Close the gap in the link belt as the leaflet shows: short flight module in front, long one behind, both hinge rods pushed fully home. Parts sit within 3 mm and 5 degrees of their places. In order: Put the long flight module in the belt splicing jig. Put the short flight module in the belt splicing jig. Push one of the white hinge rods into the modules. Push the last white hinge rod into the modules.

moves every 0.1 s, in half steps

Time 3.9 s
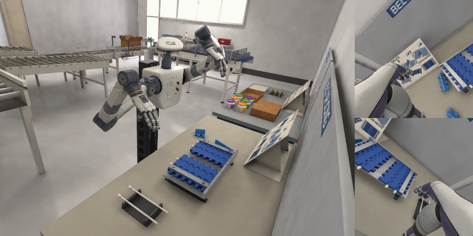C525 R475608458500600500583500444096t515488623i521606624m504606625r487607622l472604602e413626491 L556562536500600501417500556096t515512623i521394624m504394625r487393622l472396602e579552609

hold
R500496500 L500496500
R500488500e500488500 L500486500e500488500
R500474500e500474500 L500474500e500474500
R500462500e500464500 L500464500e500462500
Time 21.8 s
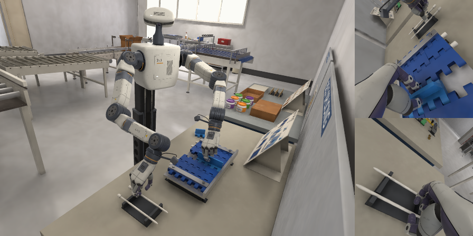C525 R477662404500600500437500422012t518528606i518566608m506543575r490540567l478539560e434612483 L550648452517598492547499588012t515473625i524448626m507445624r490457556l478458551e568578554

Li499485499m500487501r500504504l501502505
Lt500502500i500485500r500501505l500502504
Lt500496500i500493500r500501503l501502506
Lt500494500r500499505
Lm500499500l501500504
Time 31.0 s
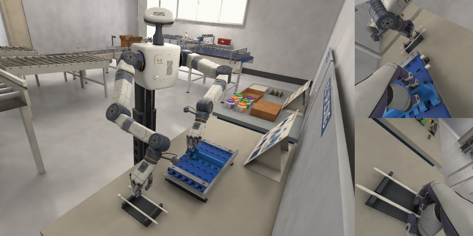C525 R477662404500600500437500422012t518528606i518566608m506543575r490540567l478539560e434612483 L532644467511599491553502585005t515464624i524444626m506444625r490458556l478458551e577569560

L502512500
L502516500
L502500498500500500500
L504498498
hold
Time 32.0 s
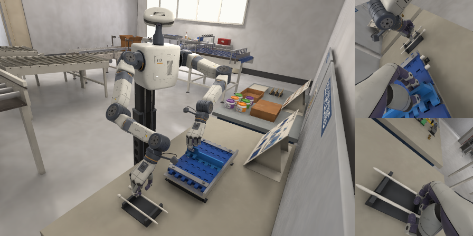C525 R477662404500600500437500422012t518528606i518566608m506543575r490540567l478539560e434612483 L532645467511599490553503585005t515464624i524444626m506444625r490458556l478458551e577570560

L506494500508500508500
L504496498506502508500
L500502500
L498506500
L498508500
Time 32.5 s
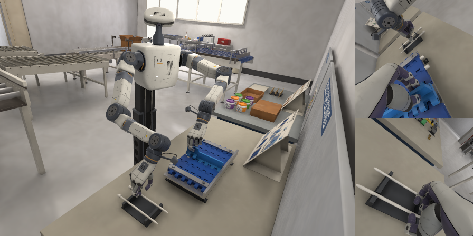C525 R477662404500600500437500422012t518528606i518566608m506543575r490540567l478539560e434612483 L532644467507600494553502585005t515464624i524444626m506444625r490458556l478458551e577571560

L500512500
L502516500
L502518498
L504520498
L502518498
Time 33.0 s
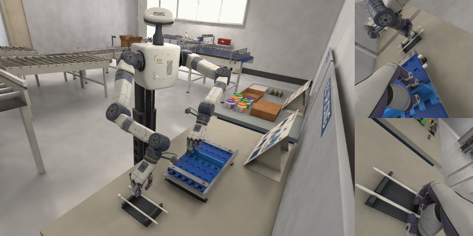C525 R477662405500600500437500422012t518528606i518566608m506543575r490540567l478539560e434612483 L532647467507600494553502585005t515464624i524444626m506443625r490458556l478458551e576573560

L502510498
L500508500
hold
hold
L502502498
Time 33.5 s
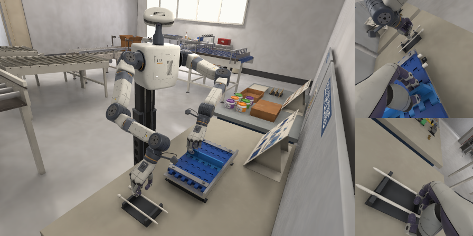C525 R477662405500600500437500422012t518528606i518566608m506543575r490540567l478539560e434612483 L532648467507600493553502585005t515464624i524445625m506443625r490458556l478458551e576574560

hold
hold
hold
L500500500
hold
hold
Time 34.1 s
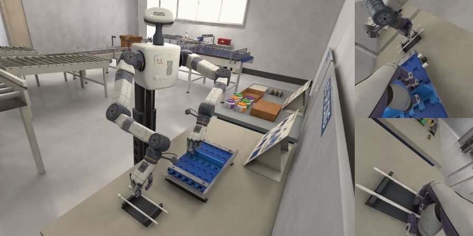C525 R477662404500600500437500422012t518528606i518566608m506543575r490540567l478539560e434612483 L532648467507600494553502585005t515464624i524444625m506443625r490458556l478458551e576574560

hold
hold
R500506498 L500504500t501492498i498504499m500503499
R500514498i500499500 L500506502t500499500i500501500m500501500
R500526498t500503499i500497499m500500499r500500499l501500499 Lt500502500i500498500m500498500
R500534496t500505500i500495500 L500504500t500504500i501496500m500496500
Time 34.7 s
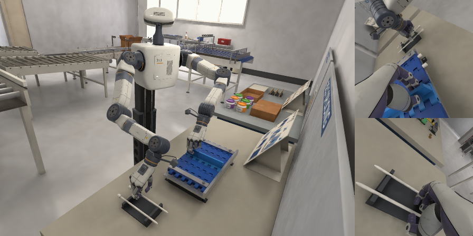C525 R477666404500600500437500422010t518529606i518564608m506543574r490540566l479539560e435613484 L532648467507600494553502585008t515466625i524443626m506442625r490458556l478458551e576574560

R500530496i500496500 L500494500t500509500i501488500m500490500r500501502l500501501
R502520498t500499500i500499500 L502474500t500502500i500497500m500498500r500500503l501502502
R500510502t500502499i500497498m500500499r500501499l500500499 L504450506t500506500i499492500m500493500r500501503l500501502
R500502502t500502500i501495500m500500501r500500501l500500501 L506434520t500504500r500501507l501502505
Rr500500501l500500501 L516442548500500498500t500506500i499493500m500493500e542450536
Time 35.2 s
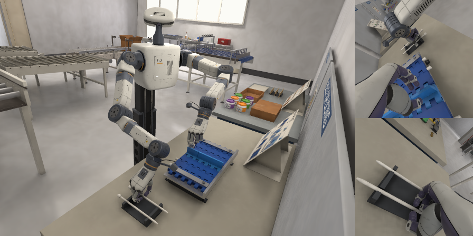C525 R477670404500600500437500422003t517533606i518558607m506543574r490540566l479539559e436614485 L533637470507600493553502585026t515473624i524433626m506433625r490460561l478460555e579569562

Rt500503501i500496501r500500501l500500501 L528460572i500497500l501500503e554458556
Rt500503500i500495500 L535472586500502498500t500506500i500495500m500495500r500500502l500500503e556468568
Rt500503500i500495500 L537476588500504498500m500496500r500500502l500500502e552472572
Rt500503500i501495500 L535478588t500506500i500494500m500494500e548474576
Rt500500499i500499499r500500499 L533482590502502498500l501500501
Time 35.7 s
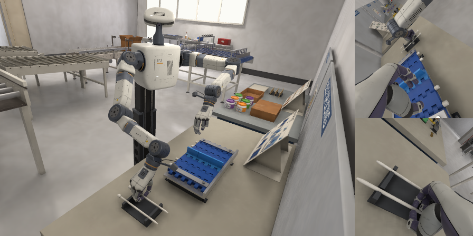C525 R477669404500600500437500422000t518536607i519554609m506543574r490540566l479539560e436614485 L543630493509599492555501584040t514481624i524426626m506425625r490460566l478461559e594559581

Rt500502498i501497497m500500497r500500497l500500498 L533480588502502496500t500506500i500494500m500494500
Rt501504497i501496496l501500497 L535482588
Rm500500497r500500497 L534484584500502498500t501506500i500494500m500495500
R500500500t501505498i501495498m500500497r500500497l501501497 L530486574500502498500m500496500e520486578
Rm500500497r500500497 L522490554502502498500t500504500e512482556
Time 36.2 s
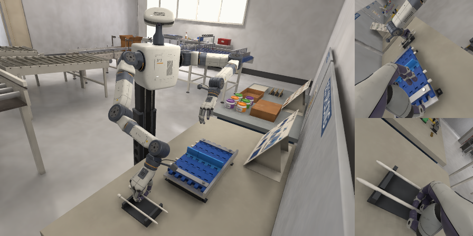C525 R477670404500600500437500422000t518536606i519553608m507543570r490540562l479540556e436614484 L552625515512599492556500583055t515488624i524418626m506418625r490460566l479461559e602555604

Rm500500497r500500497l500500498 L514494534t500502500e506492536
Rm500500497r500500497l500500498 L506496514e502496516
Rm500500497l500500498
Rm500500497r500501497l500501498
hold
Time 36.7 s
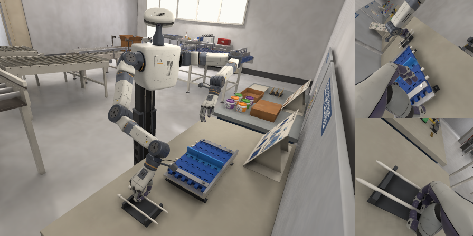C525 R477670404500600500437500422000t518536606i520553608m507543566r491540558l479540553e436614484 L553624518512599493556499583057t515489624i524418626m506418625r490460566l479461559e603554609

R500498500m500500497l500501498
R500484500
R498470504m500501498r499501499
R488464528504500498500
R476464556510500494500
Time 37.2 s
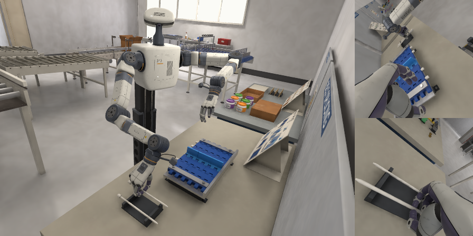C525 R476663408501600502437502423000t518536606i520553608m507544563r490542557l478541551e432614485 L553625518512599493556499583057t515489624i524418626m506418625r490460566l479461559e603554608

R464474578514500492500m500501500r500502499l500501499e422514522
R457486590514500490500
R455494594516500490500
R453496598518500490500
R459494598518500490500
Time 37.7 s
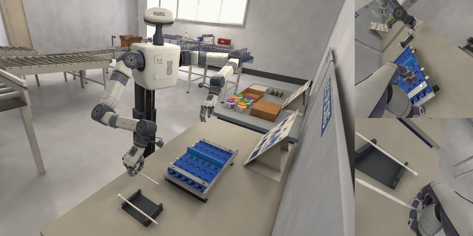C525 R466660430510599513438516424000t518536606i520553608m507545563r490543556l478542551e411619493 L553624518512599493556499583057t515489624i524418626m506418625r490460566l479461559e603553608

R467496600518500490500
R483496600518500488500
R501498602520500488500e470516538
R523500598522500488500e490516530
R541500592522500486500e498506512
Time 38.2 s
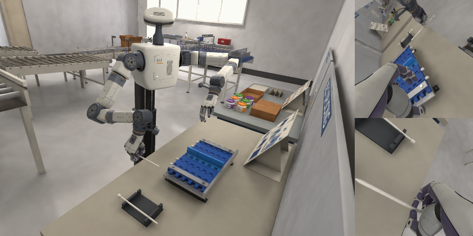C525 R466659460522593530441537428000t518536606i520553608m507545563r490543556l478542551e400623504 L553624518512599493556499583057t515489624i524418626m506418625r490460566l479461559e603553608

R553502590522500486500e498494494
R557504588520500488500e500488482
R559502586520500486500e506488478
R559500586522500486500e510488476
R562500584522500486500e514488476
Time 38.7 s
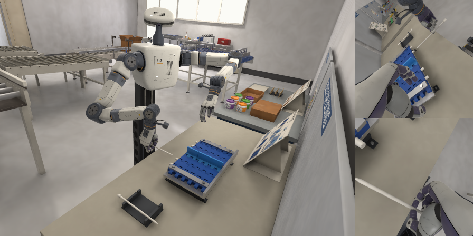C525 R482659485532582546447556437000t518536606i520553608m507545563r490543556l478542551e401621500 L553624518512599493556499583057t515489624i524418626m506418625r490460566l479461559e603553608

R564502582520500486500e520488474
R568504566516500490500e534490472
R572504546512500492500e550496472
R560502522e546496474
R540502506504500498500e534498484
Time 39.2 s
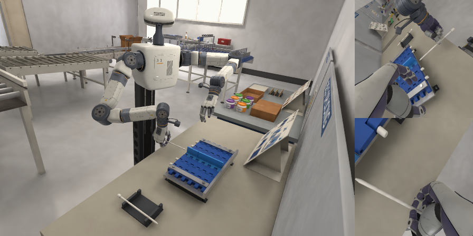C525 R499659498537575555451566443000t518536606i520553608m507545563r490543556l478542551e411619493 L553625518512599493556499583057t515489624i524418626m506418625r490460566l479461559e603553608

R522500498
hold
hold
hold
hold
R504502498
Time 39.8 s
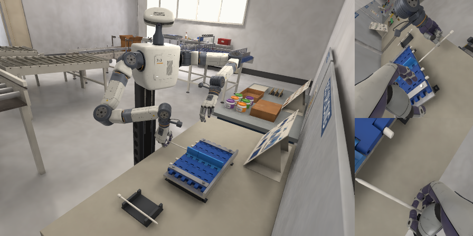C525 R501659498538574555451567444000t518536606i520553608m507545563r490543556l478542551e413619493 L553624518512599493556499583057t515489624i524418626m506418625r490460566l479461559e603553608

R506502494
R506502494
R506500496
R508500496
R510500494
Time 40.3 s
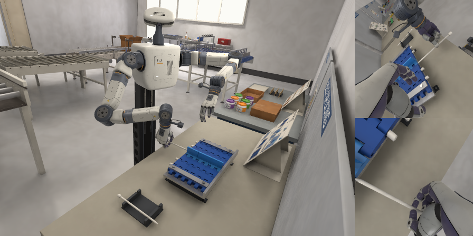C525 R502659497538574555451567444000t518536606i520553608m507545563r490543556l478542551e415619492 L553624518512599493556499583057t515489624i524418626m506418625r490460566l479461559e603553608

R510500494
R508500494i500494497
R504500496
hold
R500500500
hold
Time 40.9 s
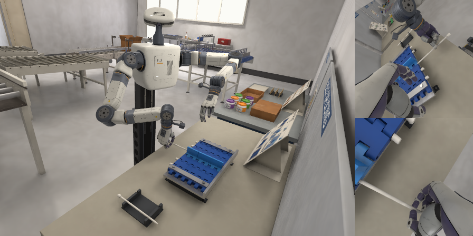C525 R504659495538574555451567444000t518536606i519553608m507545563r490543556l478542551e417620492 L553624518512599493556499583057t515489624i524418626m506418625r490460566l479461559e603553608

R502500500
R508502494
R518502484498500498500
R536502474
R552500464
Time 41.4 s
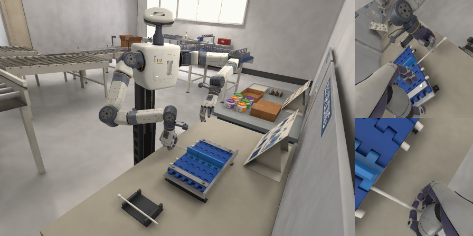C525 R510660491539574555452567443000t518536606i519553608m507545563r490543556l478542551e421620491 L553624518512599493556499583057t515489624i524418626m506418625r490460566l479461559e603553608

R560500458
R558500460t501504499i501496497
R546500470t500501500i500498499
R530500480t500499500i500501500
R514500490t500497500i499503500
